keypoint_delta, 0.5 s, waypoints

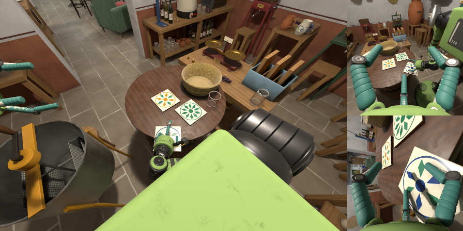R -21 557 275, 15 48 86, 79 47 -40, 101. L -305 194 197, 93 9 36, 36 -42 -83, 102. Camera 597, 0 83 55, 100 0 0

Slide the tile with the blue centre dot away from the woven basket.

R496492501510510496500494500 L501500501500500500500500499
